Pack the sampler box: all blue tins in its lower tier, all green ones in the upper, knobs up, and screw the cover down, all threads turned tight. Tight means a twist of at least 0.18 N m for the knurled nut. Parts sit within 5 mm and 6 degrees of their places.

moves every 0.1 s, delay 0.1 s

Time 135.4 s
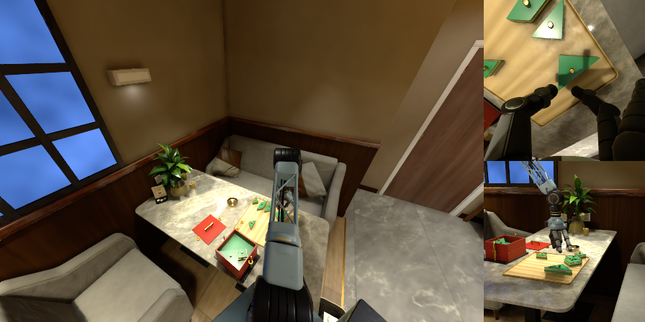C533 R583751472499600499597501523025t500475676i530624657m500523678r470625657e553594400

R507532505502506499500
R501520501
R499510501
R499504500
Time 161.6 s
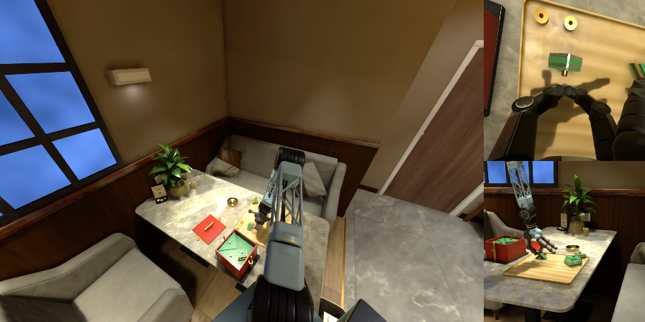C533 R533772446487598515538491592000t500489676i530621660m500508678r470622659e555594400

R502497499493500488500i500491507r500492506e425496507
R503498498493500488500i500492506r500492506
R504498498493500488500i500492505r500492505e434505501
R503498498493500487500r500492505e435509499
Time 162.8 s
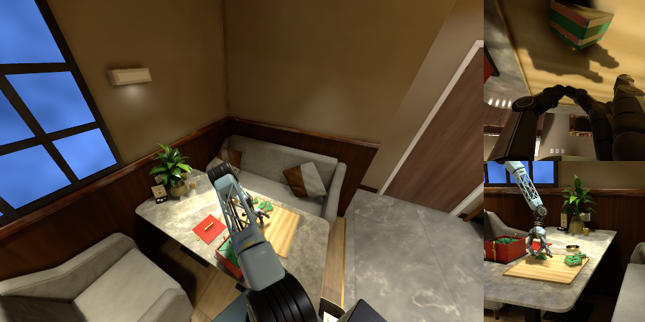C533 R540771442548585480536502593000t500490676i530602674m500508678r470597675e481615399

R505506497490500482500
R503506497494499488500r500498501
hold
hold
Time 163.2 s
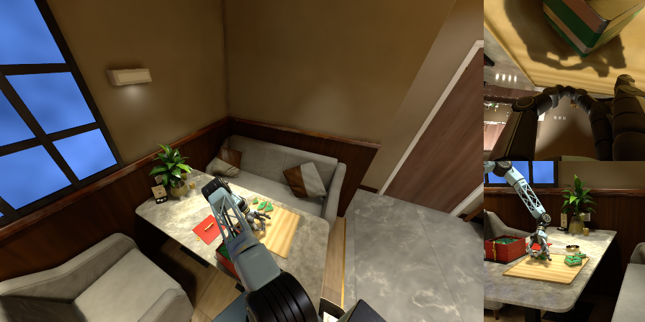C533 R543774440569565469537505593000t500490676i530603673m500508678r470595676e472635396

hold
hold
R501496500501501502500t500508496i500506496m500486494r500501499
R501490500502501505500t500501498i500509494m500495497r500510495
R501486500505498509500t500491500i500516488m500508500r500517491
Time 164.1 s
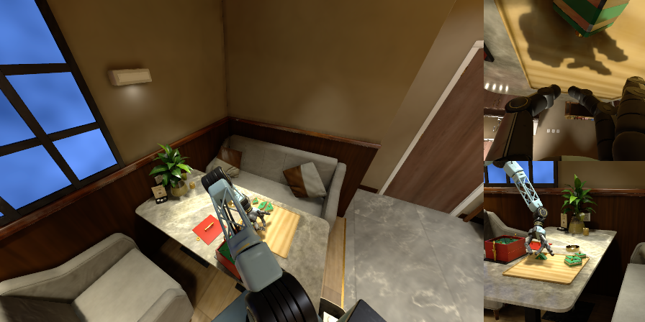C533 R543769441559578480527504596017t500479676i530618663m500519678r470617664e474618396

R498489501502463519500t500498500i500504496r500505496
R496491503499464517500
R498493504497467515500
R498496504496470514500
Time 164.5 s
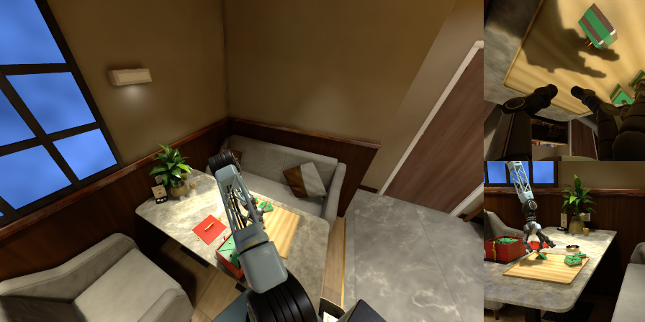C533 R541764442540592507478502598024t500475676i530625656m500523678r470623658e486596397

R498497504495473513500e571477507
R499497505494475511500e571484505
R499498506494476510500e572489503
R499499507493475509500e573494501
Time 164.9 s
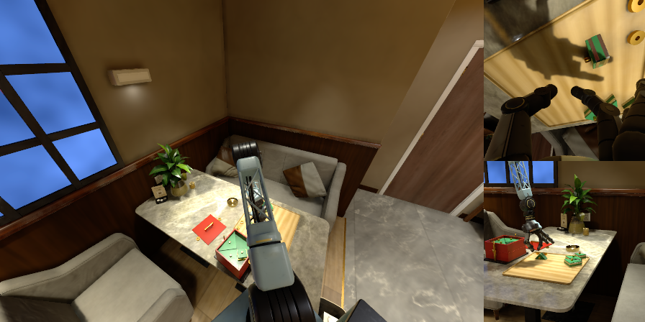C533 R539762444520597512441502581024t500475676i530625656m500523678r470625657e511586400

R498500506492473508500e570501500
R497501507491471508500e567508499
R497503508491467507500e561513498
R496505508492461504500e551518499
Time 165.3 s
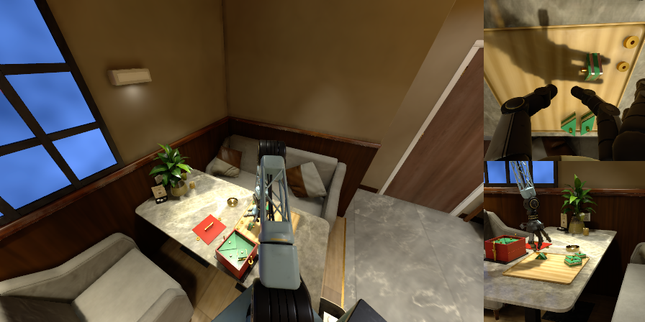C533 R537762446506600506414502552025t500475676i530625656m500523678r470625657e537585400

R495507509495455502500e539520500
R493508509498453501500e529520501
R494511509499453501500e524521501
R495512508500453501500e521521501
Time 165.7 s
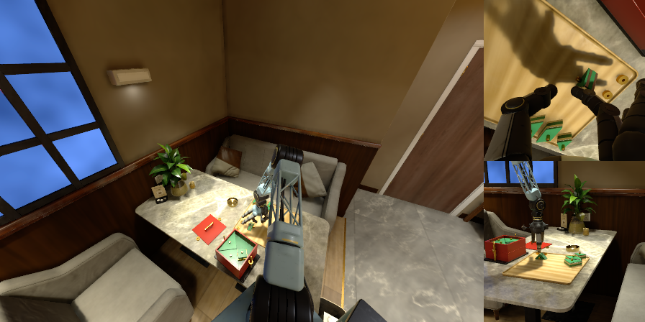C533 R535764449501600500400501492025t500475676i530625656m500523678r470625657e553592400

R496513507500455501500
R495513506500457501500
R496513504500463500500
R497514503501471500500
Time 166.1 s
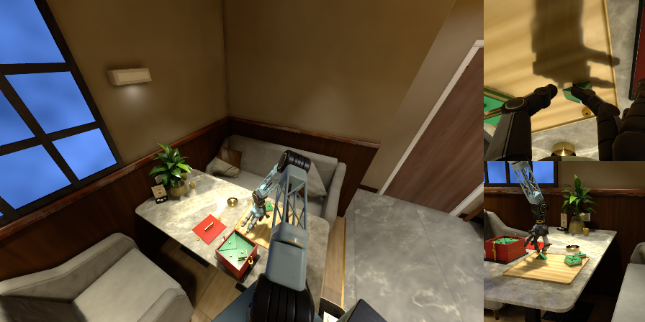C533 R533769452500600499426499433025t500475676i530625656m500523678r470625657e561601400

R497514502500481500500
R498512501500490500500
R499509500
R500504499501499500500
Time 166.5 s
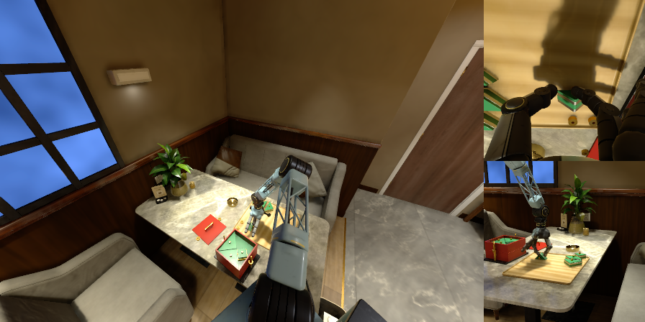C533 R532775453501600499450499413025t500475676i530625656m500523678r470625657e564608401

hold
hold
R500500500
hold
hold
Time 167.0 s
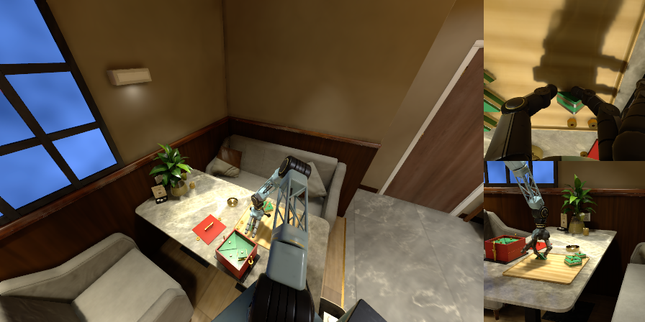C533 R533776453501600500451500413025t500475676i530625656m500523678r470625657e563608401

R497500501
R495501502
R494501503
R495501503
R495499503
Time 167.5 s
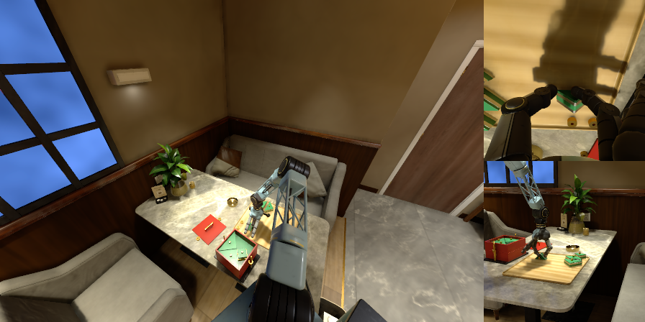C533 R531776454501600500451500413025t500475676i530625656m500523678r470625657e562609402

R496498502
R496496502
R496495502
R495495503
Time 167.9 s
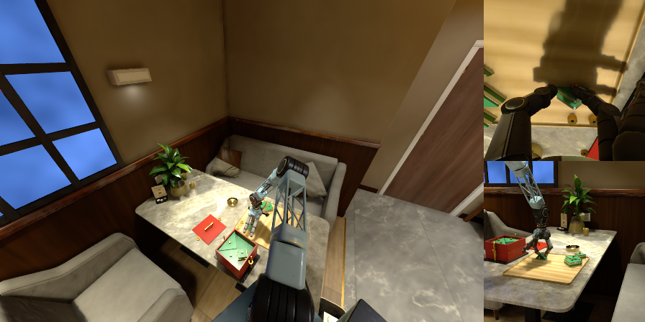C533 R529776455501600500451500413025t500475676i530625656m500523678r470625657e561609402

R495495504
R495495504
R495496503
R496497502
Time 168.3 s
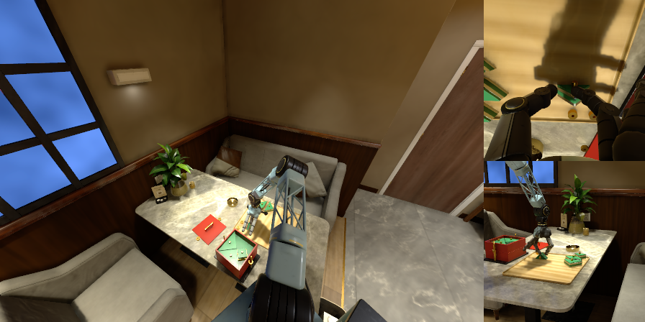C533 R527774456501600500451500413025t500475676i530625656m500523678r470625657e560608402

R496498501
R498498501
hold
hold
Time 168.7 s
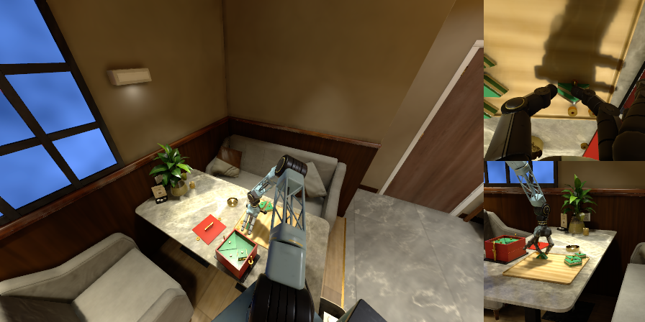C533 R526773457501600500451500413025t500475676i530625656m500523678r470625657e559608402

hold
R501499498t500502499m500498499
R502498496500500501500t500505499i500497503m500493498r500497502
R501498491502497503500t500501500i500500501m500498500r500499500
R499501487503495506500t500504499i500497503m500495499r500498502
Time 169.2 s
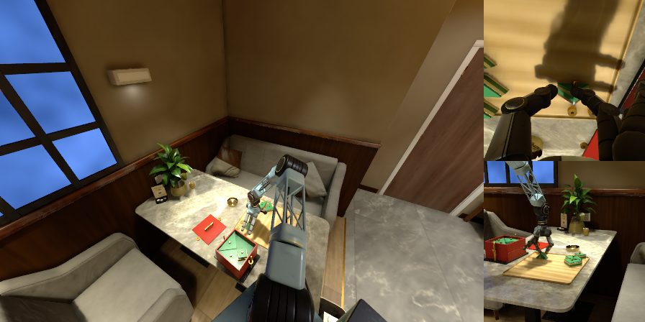C533 R526772456500600500451500413021t500476675i530624657m500520677r470624658e560607402

R497506484504496507500t500499500i500501499m500503501r500502498
R496510485503499506500
R496514491502500504500
R499516497t500499501
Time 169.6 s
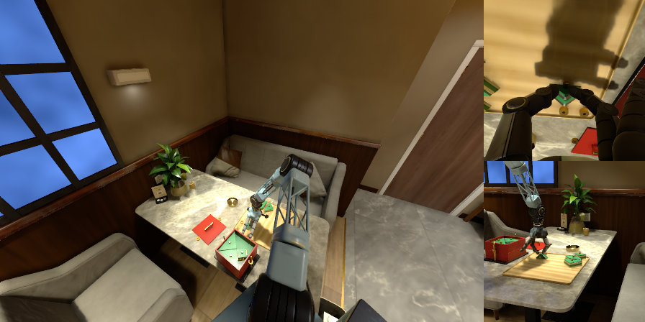C533 R525774451492600504455500410019t500477675i530622659m500520678r470623658e564606400

R500515501i500503497
R499512502
R497508501
R497504501i500504496
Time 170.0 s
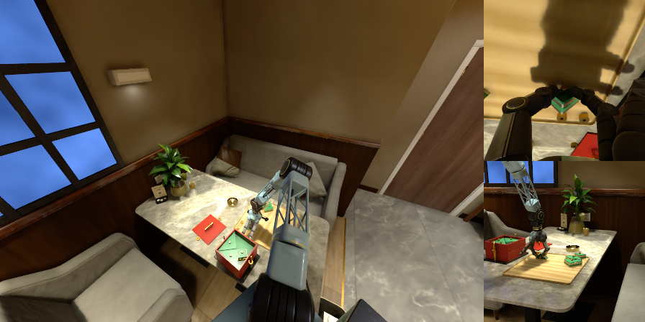C533 R524780450490599505455500410021t500476676i530622659m500521678r470624657e565611401

R498501502
R498501501
R498502500
R499502500
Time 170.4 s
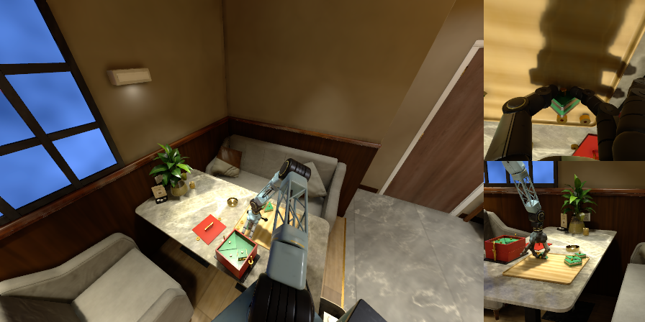C533 R523782451490599505455500411021t500476676i530622659m500521678r470624657e564612402

R499503500
R500503500
hold
hold
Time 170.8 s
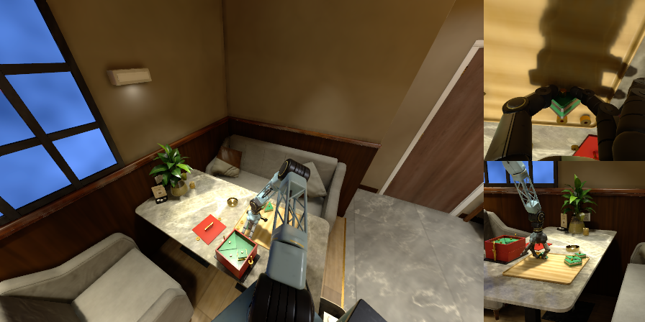C533 R523782451490599505455500411021t500477676i530622659m500521678r470624657e563613402

R500502501t500502500i500503497m500497500
Rt500503499i500502498m500496499r500499501
R500501501t500506498i500499501m500491497r500497503
R500501501t500509497i500495504m500487495r500494505
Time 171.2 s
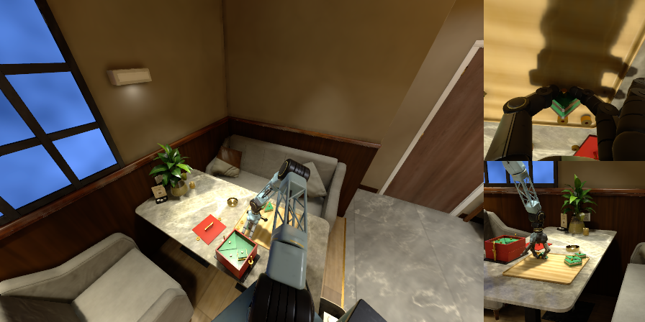C533 R523782452491599505455501411017t500479675i530621660m500519678r470624657e563613402

R500501500i500493506m500488496r500492506
Rt500507498i500492506r500492506
Rt500507498i500492506r500492506
Ri500493505r500492505
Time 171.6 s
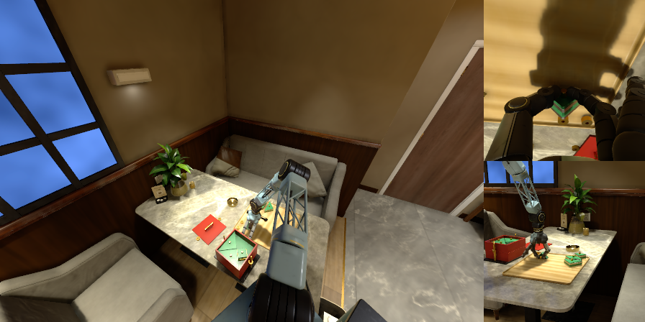C533 R523783452490599505455500410009t500482674i530615666m500514676r470616663e564613402

R500500499t500508498i500494504m500490497r500492505
R500499499i500497502r500492505
R500499500i500497502m500489496r500493504
R500498501t500508497i500497502r500493504
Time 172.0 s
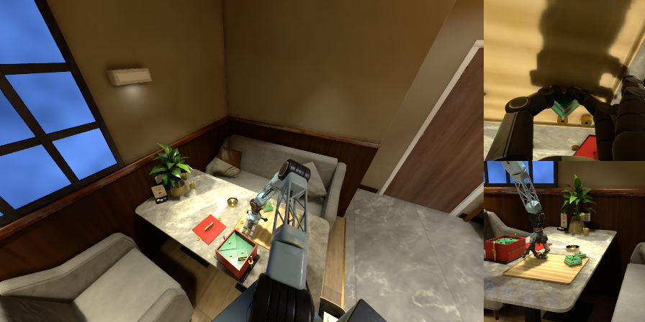C533 R523782451490599505455500411009t500482675i530610669m500514677r470607669e564613402

R500497500m500488495r500493504
R500496500
R500495500r500494503
R500494500
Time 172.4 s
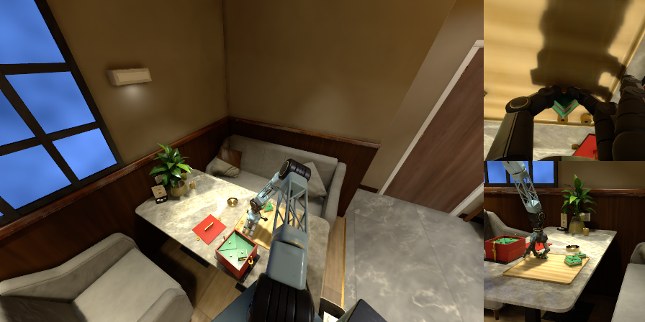C533 R523782452490599505455500411008t500482675i530607671m500514677r470599674e564612402

R500493500
R500494500
R500496500
R501498500
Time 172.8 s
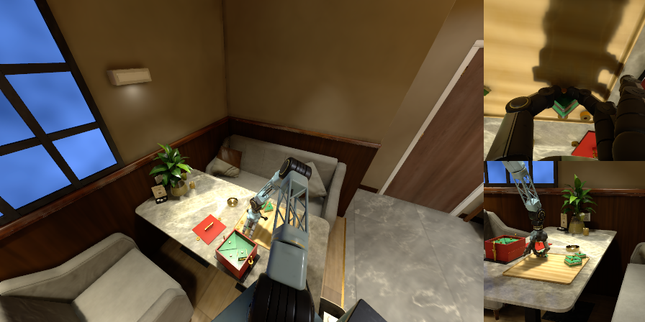C533 R523779452490599505455500411008t500482675i530607671m500514677r470595676e564610401

hold
hold
hold
R501497499499500499500
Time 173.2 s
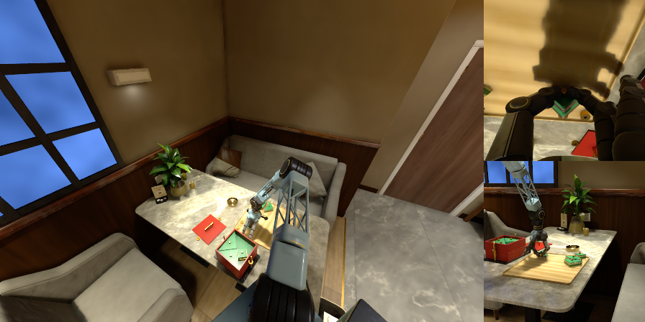C533 R524779452490599505455500411008t500482675i530607671m500514677r470595676e565610401

R503494499498500497500
R506492500497500494500
R509492499496500490500
R511491499494500486500e472494507
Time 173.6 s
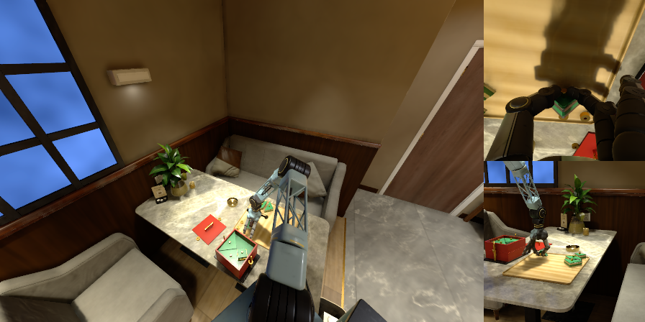C533 R526776451496600502455500411008t500482675i530607671m500514677r470595676e562608401

R513491499492500483500e468498508
R517493499491500481500e463503509
R519494500490500480500
R520495499490500480500
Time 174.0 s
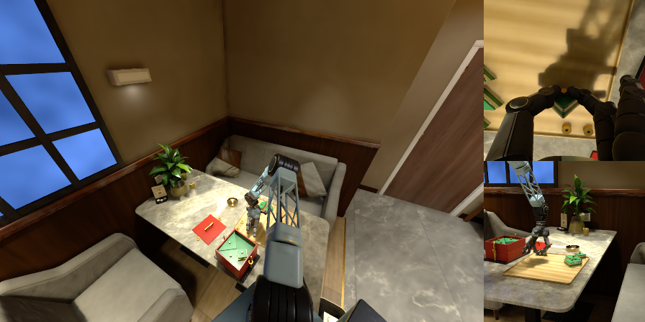C533 R532773451519598491456501410008t500482675i530607671m500514677r470595676e550606404

R520495499490500479500
R522495498490500479500
R522496498490500479500
R522498498491500479500
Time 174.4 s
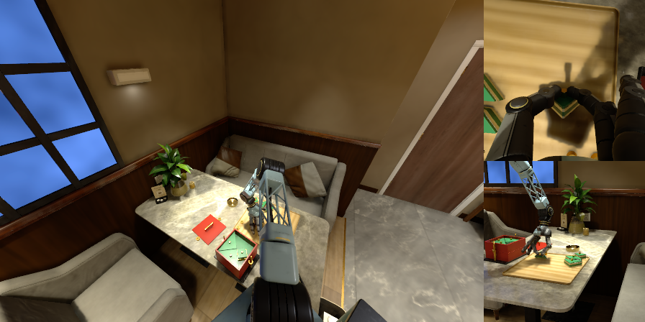C533 R542771450545587478456501410008t500482675i530607671m500514677r470595676e537613407

R522500497491500479500
R521502498490500478500
R520504498490500479500
R517505498491500480500
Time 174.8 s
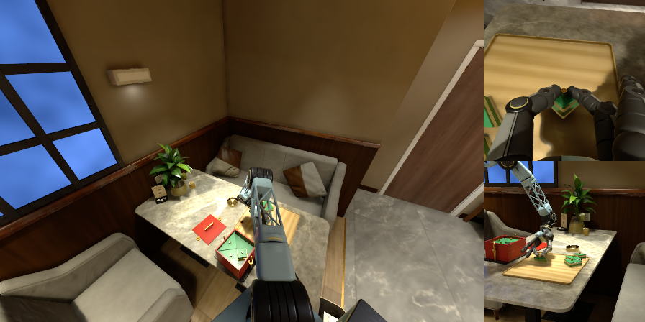C533 R552770449567567468456501410008t500482675i530607671m500514677r470595676e525626409

R516506498492499481500
R514507498493499483500
R512507498494499486500
R509506498496500491500
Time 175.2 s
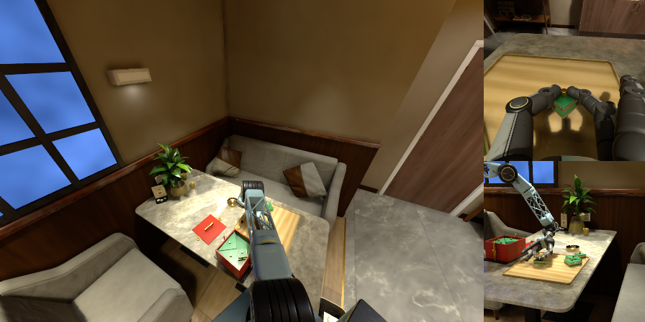C533 R558772449581545462456502410008t500483675i530607671m500514677r470595676e516646407

R506505498498500494500
R503503499499499497500
hold
R500499500
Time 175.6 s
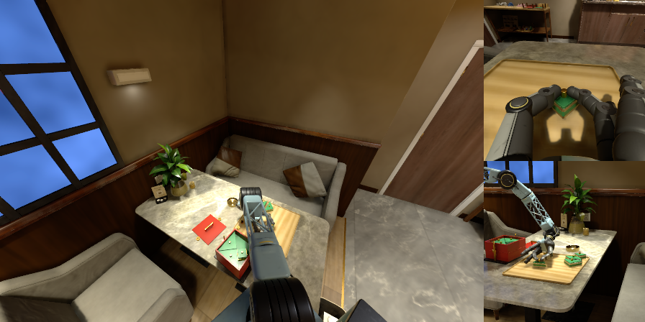C533 R560773448584538461457502410008t500483675i530607671m500514677r470595676e514656405

hold
hold
hold
R500502500
R500503500
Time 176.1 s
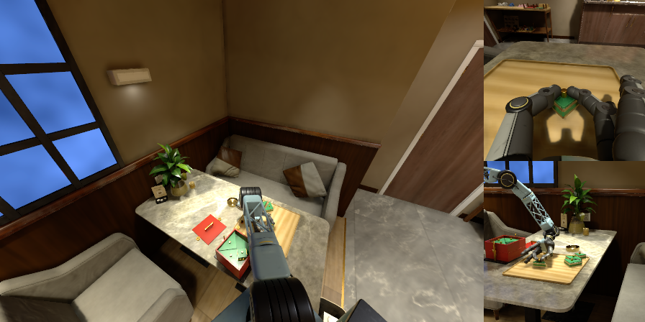C533 R560773448584538461457502410008t500483675i530607671m500514677r470595676e514656405

R500504500
R500504500
hold
R501502500t500506498m500491497
